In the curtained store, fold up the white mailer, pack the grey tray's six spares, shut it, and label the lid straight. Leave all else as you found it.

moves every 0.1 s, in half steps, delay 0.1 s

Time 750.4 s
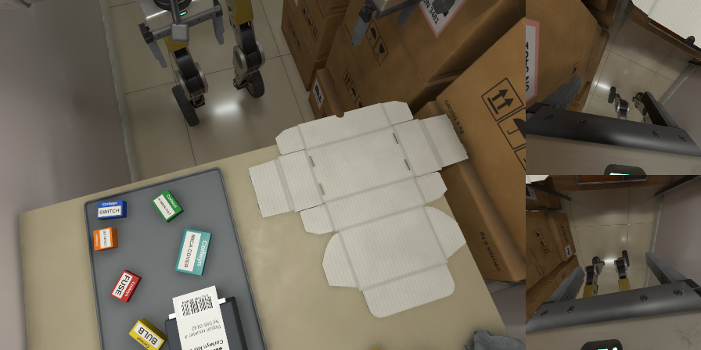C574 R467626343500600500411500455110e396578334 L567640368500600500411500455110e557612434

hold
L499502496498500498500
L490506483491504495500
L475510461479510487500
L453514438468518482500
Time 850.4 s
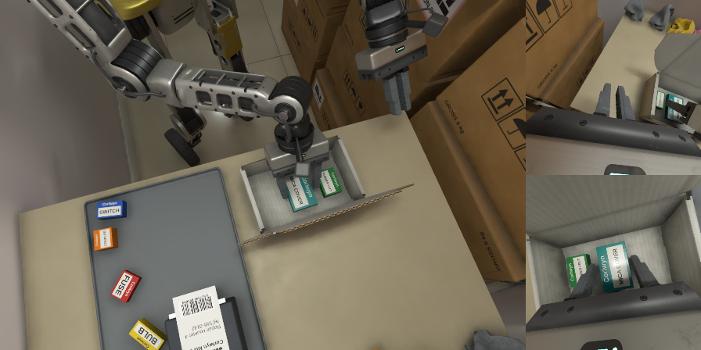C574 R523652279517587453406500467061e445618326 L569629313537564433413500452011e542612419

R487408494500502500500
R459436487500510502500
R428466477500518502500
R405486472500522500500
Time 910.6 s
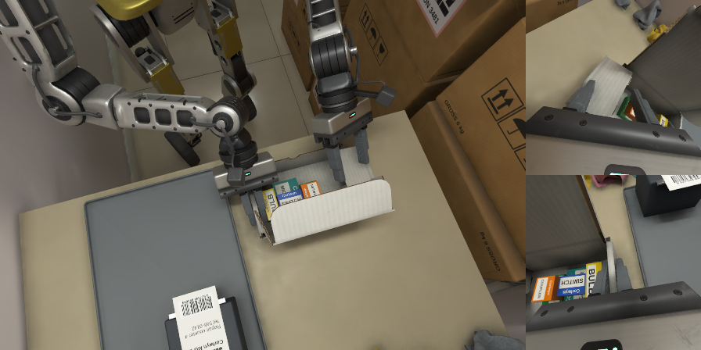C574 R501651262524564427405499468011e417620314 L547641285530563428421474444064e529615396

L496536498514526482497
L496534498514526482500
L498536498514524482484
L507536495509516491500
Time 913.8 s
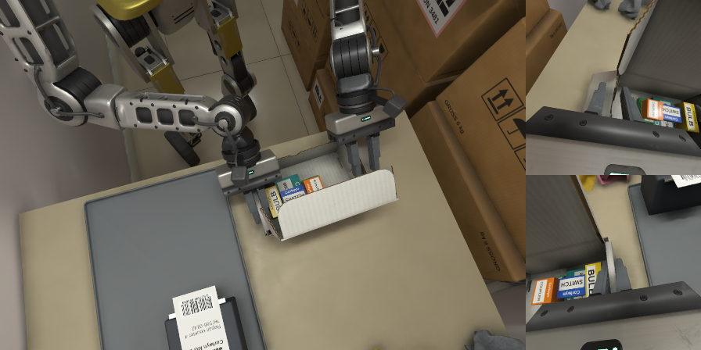C574 R503651263526564428406500466010e417620314 L553640286527564428406500465027e539608397

L495464544
L499462556500500500497
L500460564
L500464563
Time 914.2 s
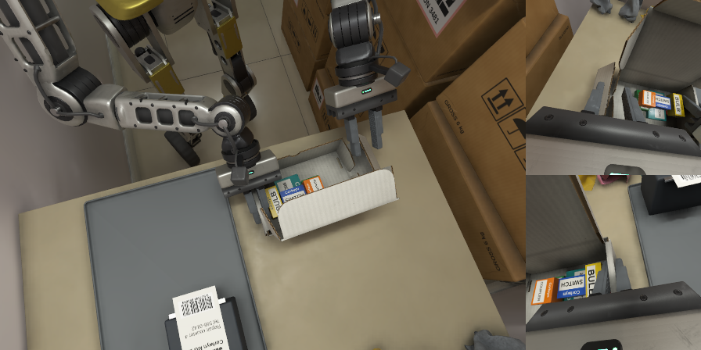C574 R503651263526564428406500465010e417620314 L552631295527564428406500465031e543609406

L499478538
L500492514
hold
hold
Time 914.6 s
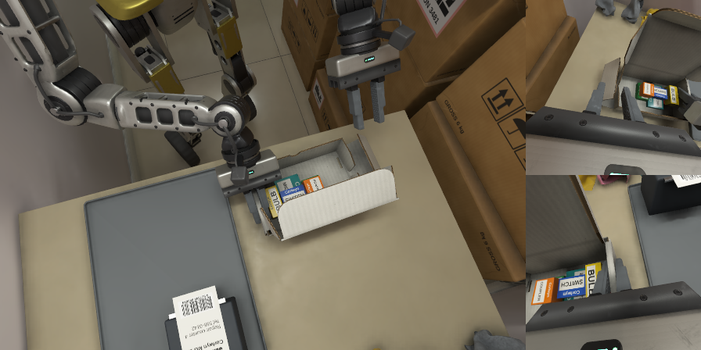C574 R503651263526564428406500465010e417620314 L552626304527564428406500465030e545608413

hold
hold
R500500500500500500497 L504508500491492509540e497506512
L508514503483484520540
L509518507481480526540
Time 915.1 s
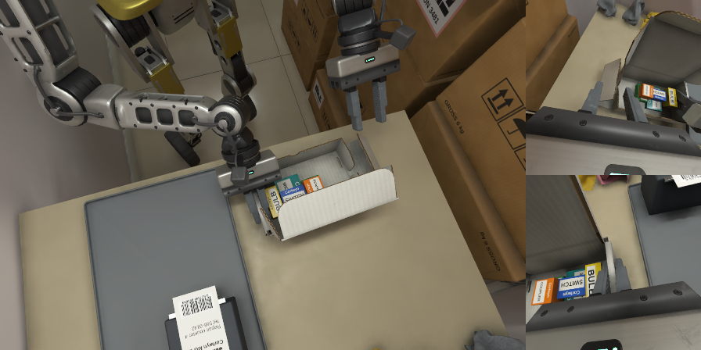C574 R503651263526564428406500465009e417620314 L552627304527563427408494461053e545609414

L509516507479480526521
L507516507479480524500
L507518505481480524519
L507518505481480524500
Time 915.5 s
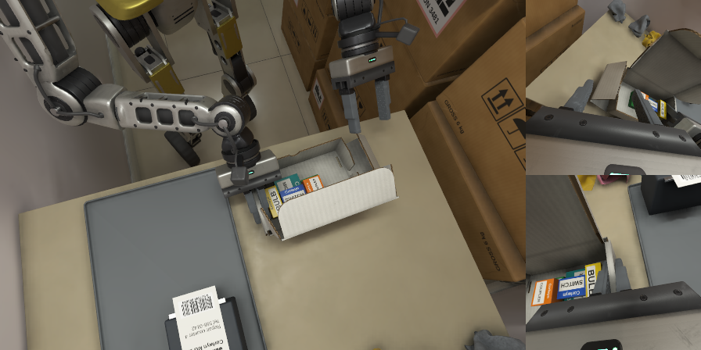C574 R503651263526564428406500465009e417620314 L554631306527556422418471451070e540614419

L509516505479480524510
L507516505479480524500
L506516503479482524505
L508520499479484524500
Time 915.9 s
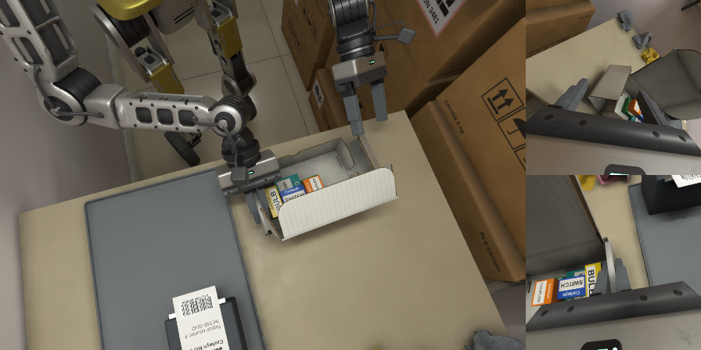C574 R503651263526564428406500465009e417620314 L556634307529549418433450446089e533619422

L508524497477484523506
L509528495475486523500
L509528491475488523507
L507526489473488523500
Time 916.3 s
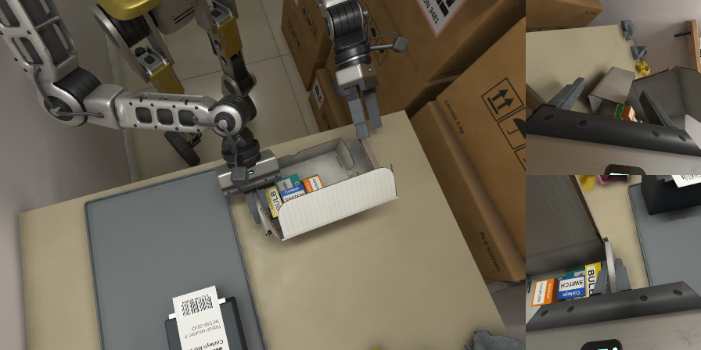C574 R503651263526564428406500465009e417620314 L558639306530539413449430450106e524624423

L506524485475488521500
L505520472486492512500
L503510462496496503500
L490504469
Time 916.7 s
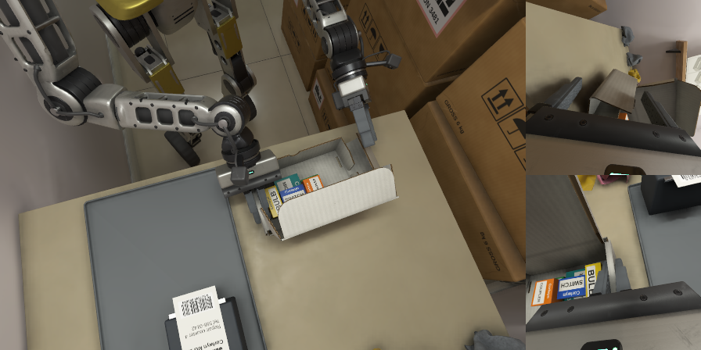C574 R503651263526564428406500465009e417620314 L559644301532531410462418458106e518626420

L476504481500500500486
L477498493
L486494498
hold
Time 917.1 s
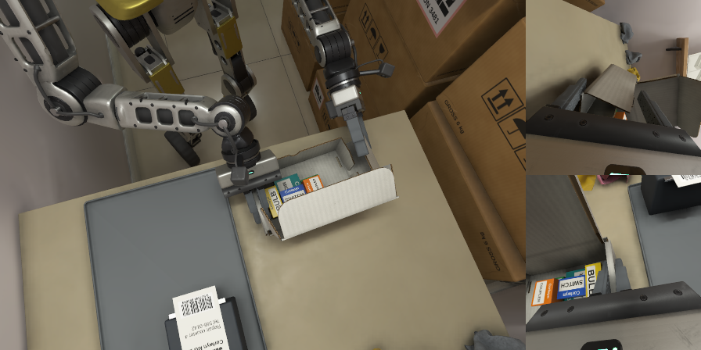C574 R503651263526564428406500465009e417620314 L555644297533531411462418458092e514626415

hold
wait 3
L501504506500500500462
L503510510500500500467
L505512511
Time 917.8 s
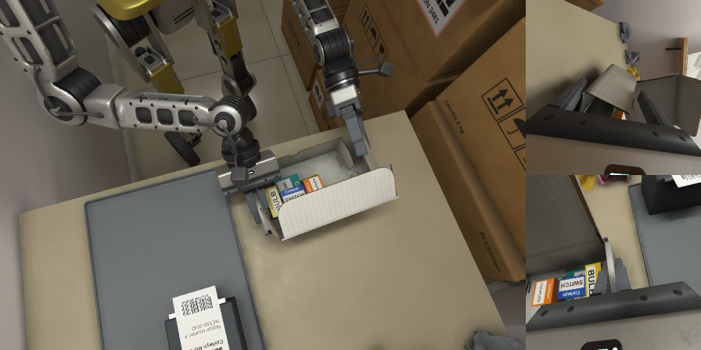C574 R503651263526564428406500465009e417620314 L555644298532531411462418458084e514627415

L503508508500500502490
L503508506500500502490
L505510507500498502490
L505506505500498502490
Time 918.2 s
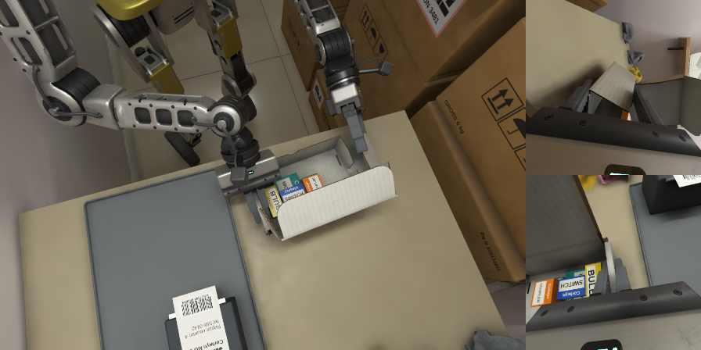C574 R503651264527565429407500464009e417620314 L556647300532531410461418458072e515627417

L502502502500500500500
L498496500507502493500
L494492497511504489500
L492492497513504492500e511498495
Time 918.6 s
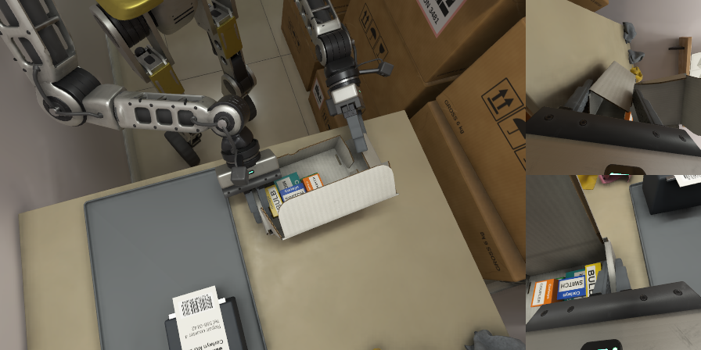C574 R503651264527565429407500464009e417620314 L556647300532531411460419457071e516626418

L493496495515502494500e511496493
L493496493515502496500e507496489
L493496491515502496500e504496486
Le499500488
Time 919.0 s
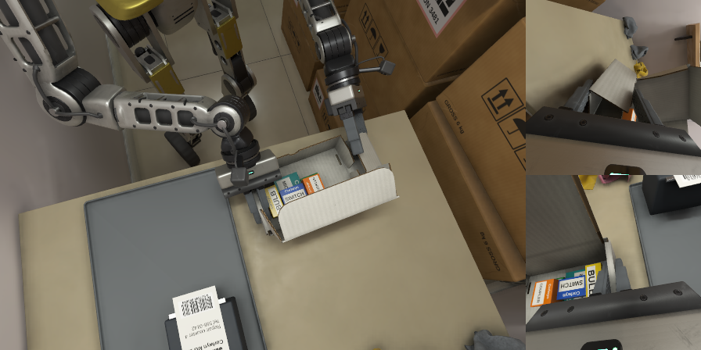C574 R503651263527565429406500465009e417620314 L554646299531537412453426452071e518626417

hold
hold
hold
L500494496497494506514
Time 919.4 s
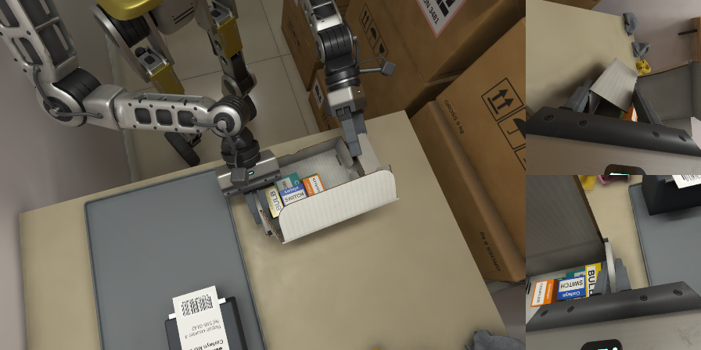C574 R503651263527565429406500465009e417620314 L554646298530539413451428451071e519625416

L499486494491492509527
L499484494487490510500
L500486498487492508500
L500490500491496505500
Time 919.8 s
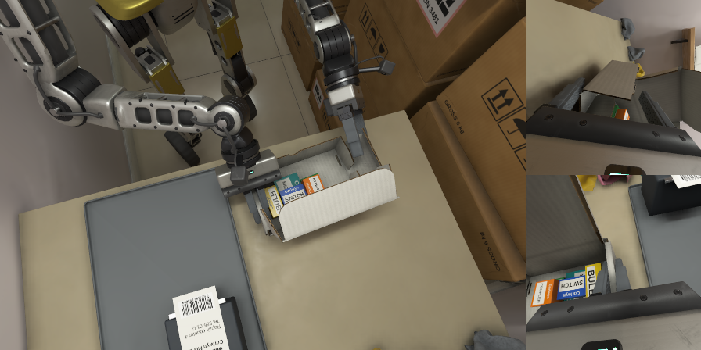C574 R503651263527564428406500465009e417620314 L554643297532534412458421454098e516626415

hold
hold
hold
L504496502495494511507
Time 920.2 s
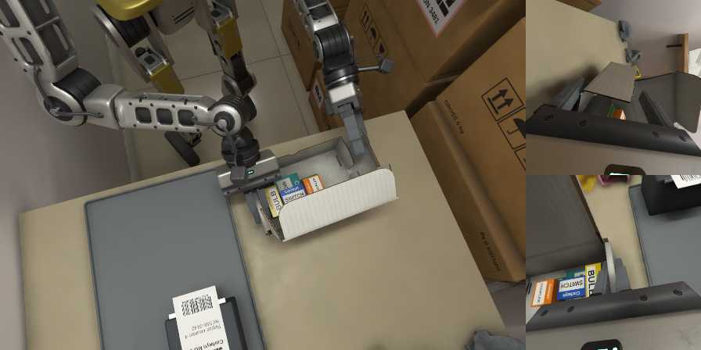C574 R503651263527564428406500465009e417620314 L554642297532533411460420456098e515627415

L509494505489490523508
L511494505487488527500
L513496506488488529500
L514498504488490529500
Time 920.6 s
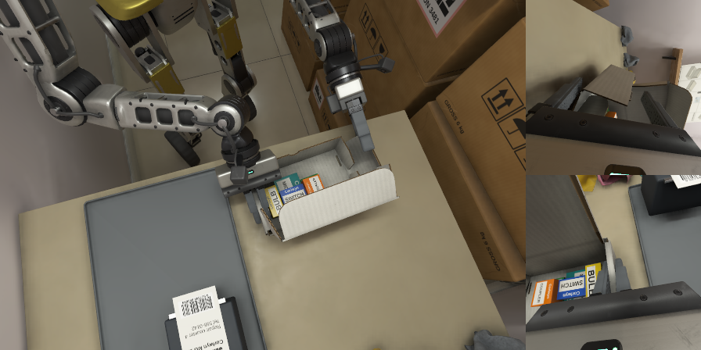C574 R503651263527564428406500465009e417620314 L555641298533531411476411460106e512627415

L516498504488490529500
L516500504490490529500
L515502506490490529503
L517502506488490529500
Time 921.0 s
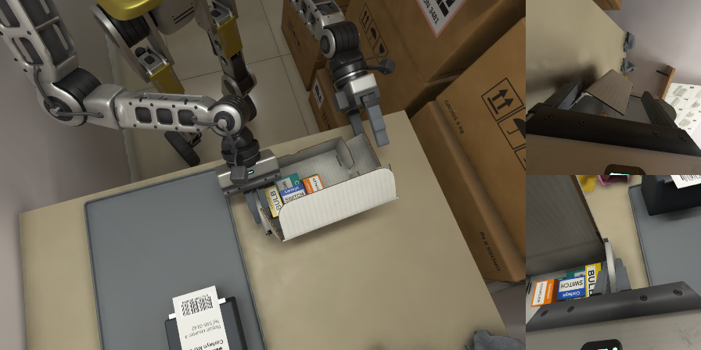C574 R503651263527564428406500465009e417620314 L559641299533531411499406467106e511627414

L517502506489490527500
L510500503494494517495
L502502502499498506472
L498510502
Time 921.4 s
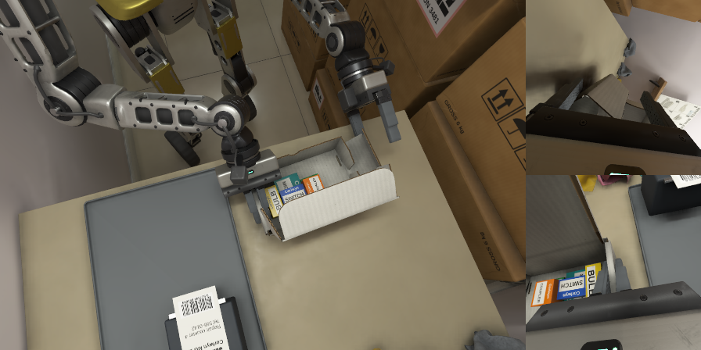C574 R503651263527564428406500465009e417620314 L561641301533531411516405473089e510627414

L495520505500500498478
L495526507500500496500
L495526507502502496500
L494516501503504490500
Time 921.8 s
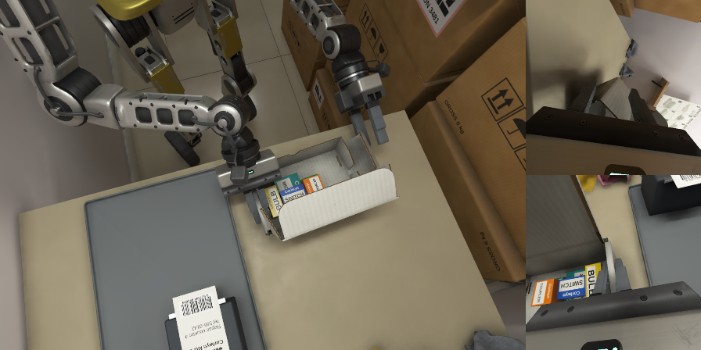C574 R503651263527564428406500465009e417620314 L560645302534531411514405472058e509628415

L494506497506504487500
L494502497506506483500
L494500497506506483503
L494500497508506481500
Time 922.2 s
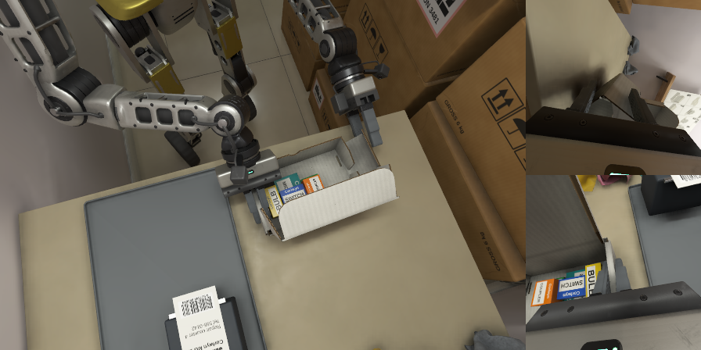C574 R503651263527564428406500465009e417620314 L559647302533531411503405468059e510628416

L492500497509508479494
L494500497509508477500
L494500499509508477500
L492500499507508479500
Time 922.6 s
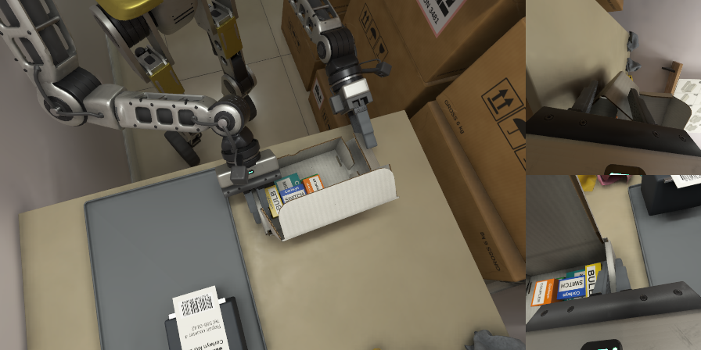C574 R503651263527564428406500465009e417620314 L558646301534531411486408463055e511628416

L494502499506508481500e511498507
L494502499508506481500
L494502499508506483497
L494504499506506483507
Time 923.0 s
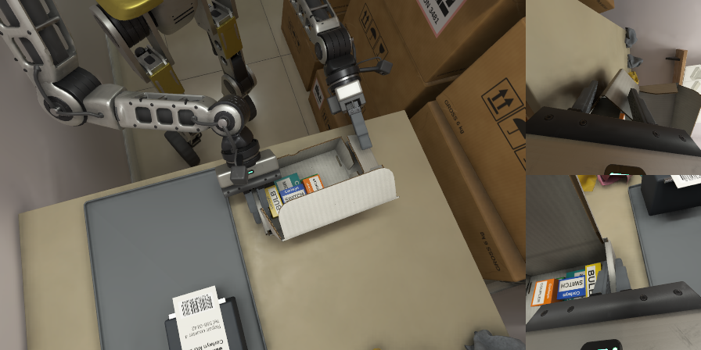C574 R503651263527564428406500465009e417620314 L557646301534531411471414459055e512627417

L496504500506506483500
L494504499506506485500
L494502499506506485500
L496502500505504491500
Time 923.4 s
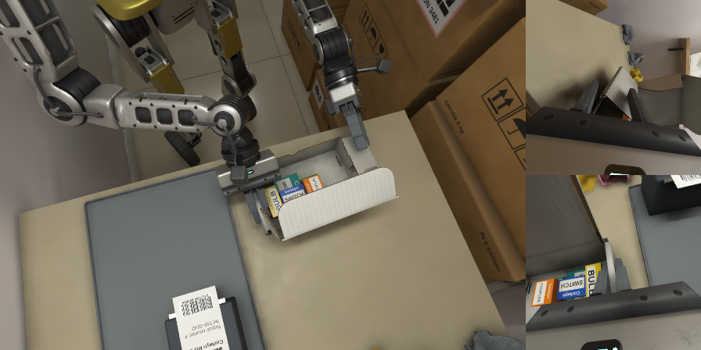C574 R503651263527564428406500465009e417620314 L556647301534531411459420457053e513627418

L496502500502502496500
L498502500500502500503
hold
L500502498500500500495
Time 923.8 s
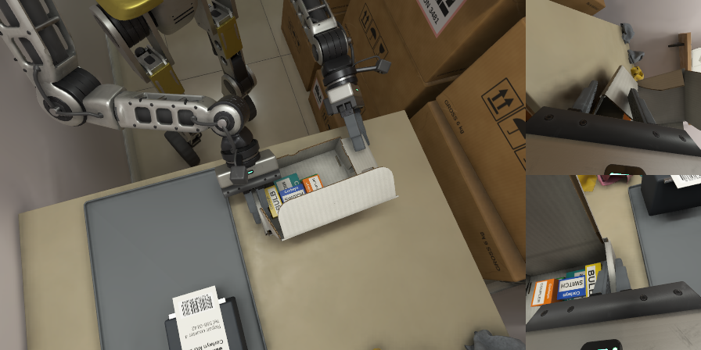C574 R503651263527564428406500465009e417620314 L555647301533531411456421456056e513627418

hold
L500500500
hold
hold
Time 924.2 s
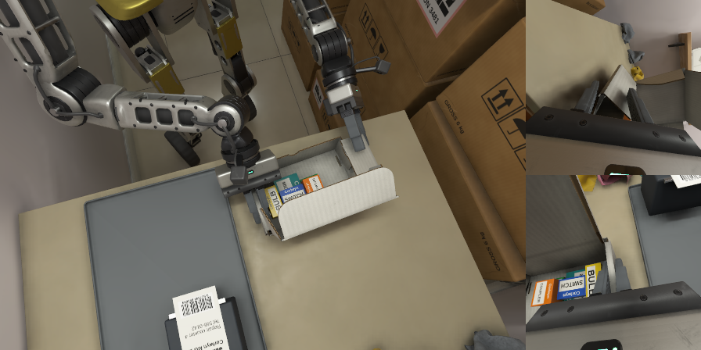C574 R503651263527564428406500465009e417620314 L555647301534531411456422456051e513627418

hold
hold
L498500500503502494500
L496500498505504489500
L494498497510506487500
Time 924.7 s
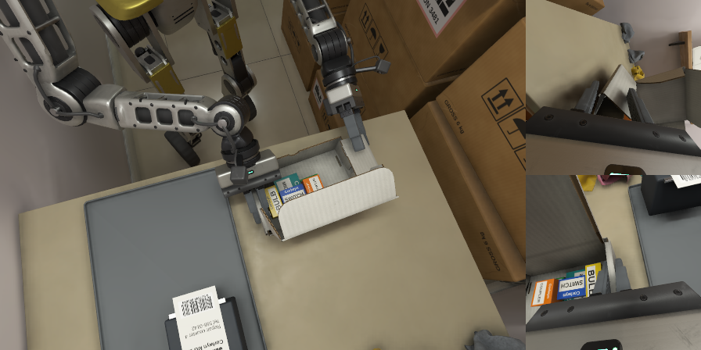C574 R503651263527564428406500465009e417620314 L555647301534531411453423456051e513627418

L492494497514506488500e514494500
L491494495513504490500e515494496
L491496493513504494504e513496494
L493496495513504496500
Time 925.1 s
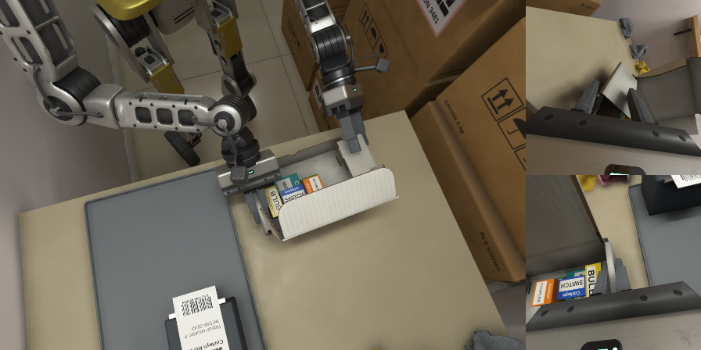C574 R503651263527564428406500465009e417620314 L553646300533536413446432451051e516626417

L493496495511504495500
L496496498506502497497
hold
hold
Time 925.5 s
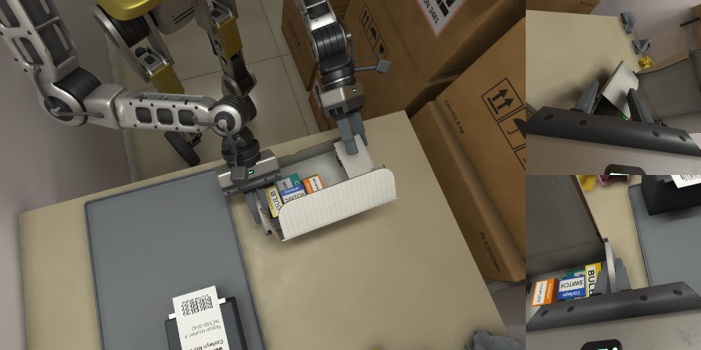C574 R503651263527564428406500465009e417620314 L552645299532541415443437448052e518626416

hold
hold
hold
L495498495509504495504
L489494493517508490500
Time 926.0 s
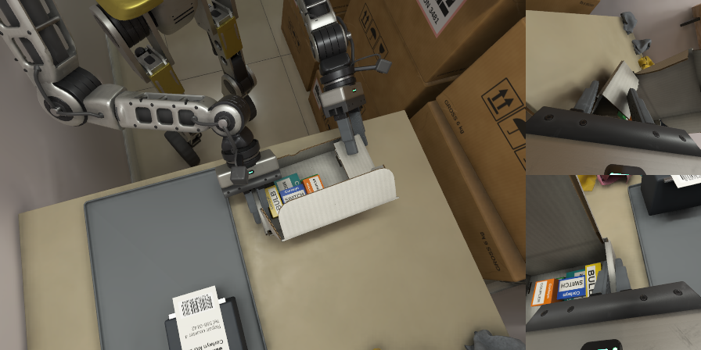C574 R503651263527564428406500465009e417620314 L552645299532541415443436448052e518626416

L489492489522510489500
L487492488521508491500
L487494488521508493500
L486494486521510493500
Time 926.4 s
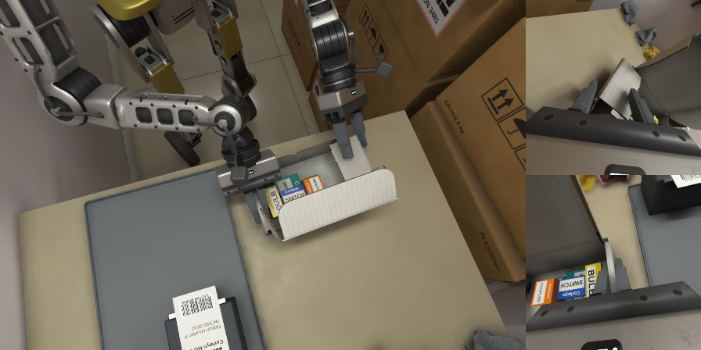C574 R503651263526564428406500466009e417620314 L550644297531551419436449443056e522624412

L486498486519512492503
L486500486519512490500
L488502486517512490497
L490502481515510492500
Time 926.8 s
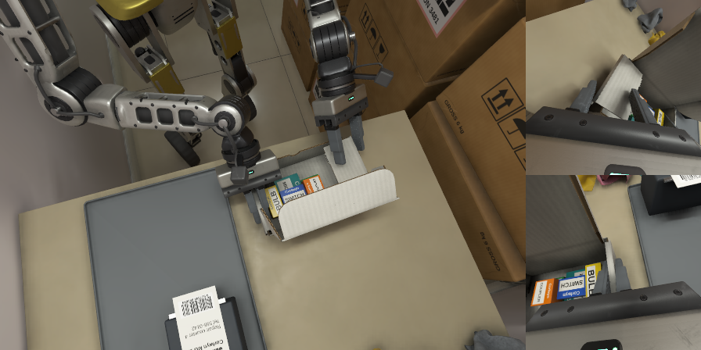C574 R503651263526564428406500466009e417620314 L547643294528560425428462442059e525621407

L497506471511508493505
L502508464505508493504
L504510470504512486500
L503508478506518481500
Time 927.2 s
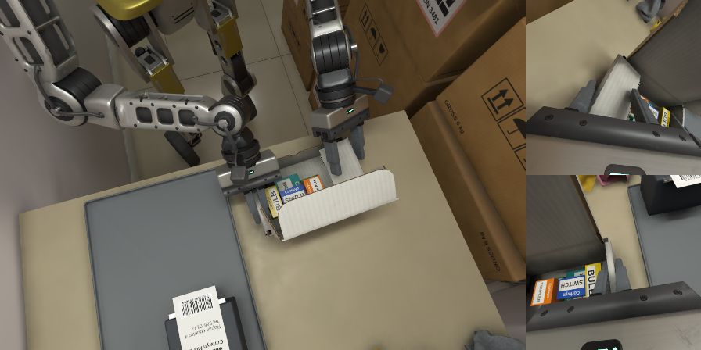C574 R503651263526564428406500466009e417620314 L546644289527565429422471444060e527617400

L504508486509522477500
L505508489509522475496
L503508490509522475500
L503506490509522477485
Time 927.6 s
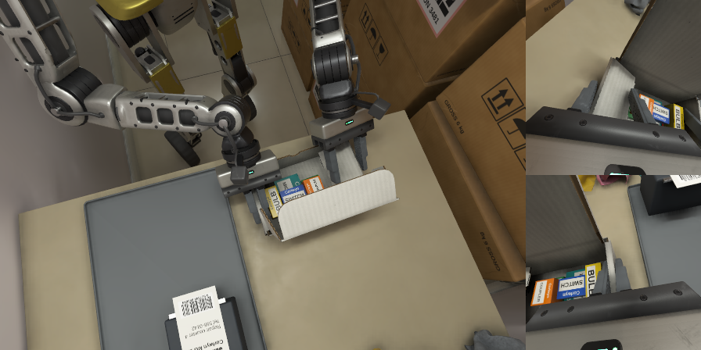C574 R503651263526564428406500466009e417620314 L547646285527564428411488455057e530614397

L510508487506514485500
L516510482503506494490
L518510486500500500490
L519508490500500500490
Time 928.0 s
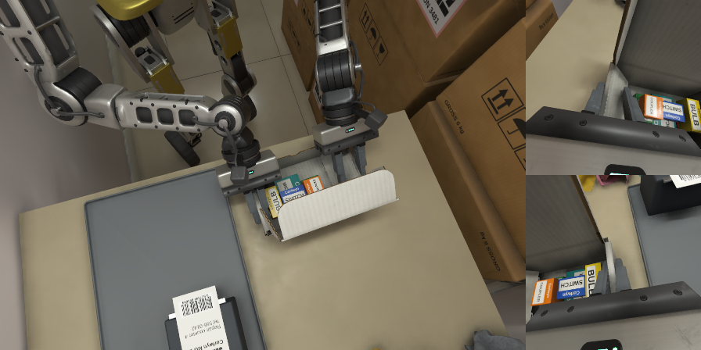C574 R503651263526564428406500466009e417620314 L549648283527565429406500465032e532611394

L515506496500500500491
hold
hold
hold
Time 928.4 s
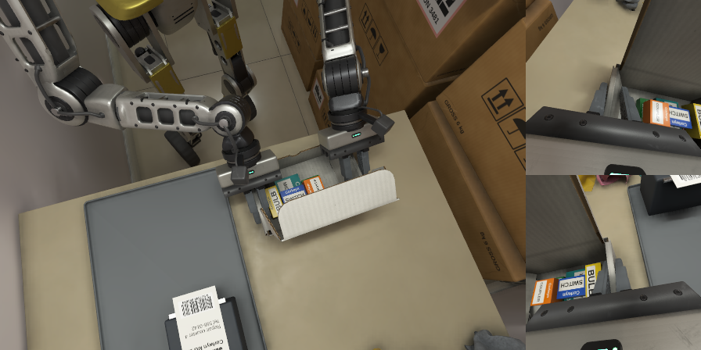C574 R503651263526564428406500466009e418620314 L551649281527564428406500465023e532610393

hold
R500500500500498500504 L502506502503508490503
L502510500506516481500
R500500500502498500496 L502512500509520475494
L502508500509520477500
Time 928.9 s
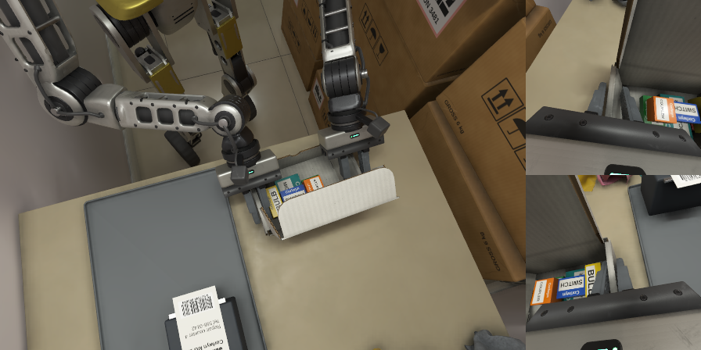C574 R503651263527564428406500465012e417620314 L552650281527564428404510473023e533610393

R500500500500500500500 L502506500506512487500
L502504500502504496490
L504502500500498502479e506494499
L504502500497494506500
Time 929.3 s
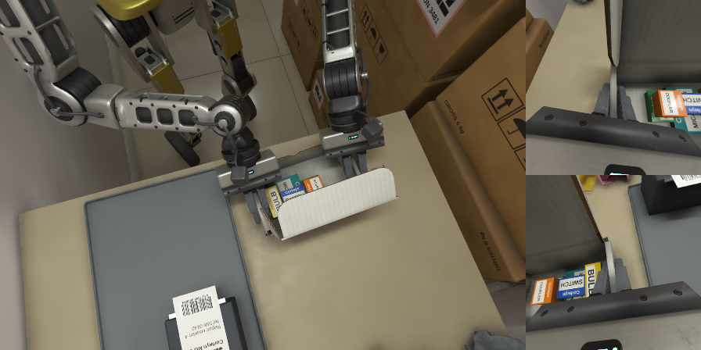C574 R503651263526564428406500465010e417620314 L552651281527564428404518480013e535609393

L504502502497492510500
L502502502497488512500
L502502502494486513500
L502502502494486513500
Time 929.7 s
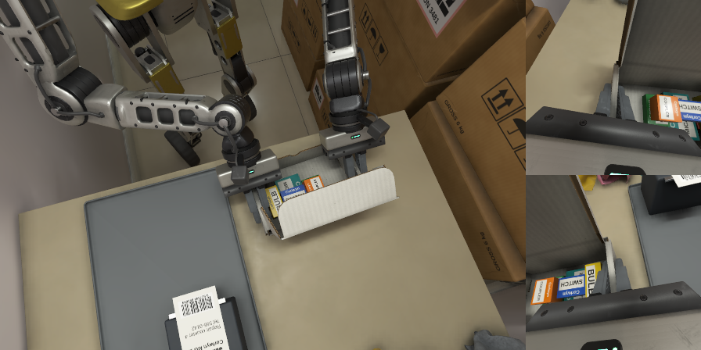C574 R503651264526564428406500465010e417620314 L552651282527565428404508472010e535609393

L502502502495486511500
L502502500495488511500
L502502500495490509500
hold
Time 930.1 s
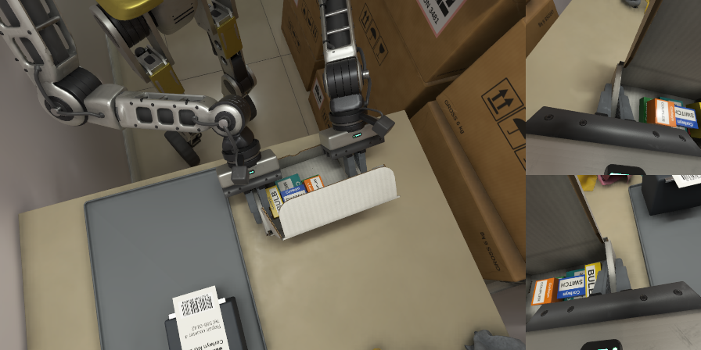C574 R503651263527564428406500465009e417620314 L552651282526564428407499464008e533610393

L502502498498494504500
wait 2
L500504498500498500506
L502506498501502494500
L502512498503506492500
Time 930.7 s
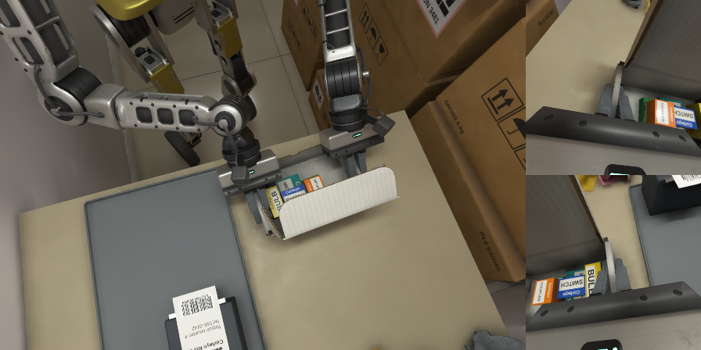C574 R503651263527564428406500465009e417620314 L552651282527564428407499464009e533610393

L502520500503508490500
L504528500505508489500
L504534502505508489500
R500500498 L504534502
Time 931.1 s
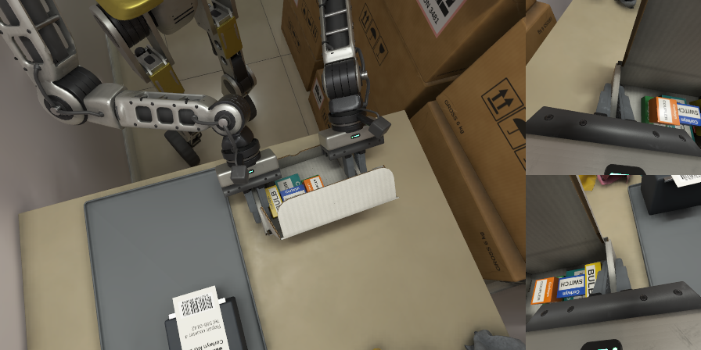C574 R503651264526564428406500466010e417620314 L552651281527563427405505470010e533610393

L504534502506502497500
hold
hold
R502502496499492508500 L504522502506502497506
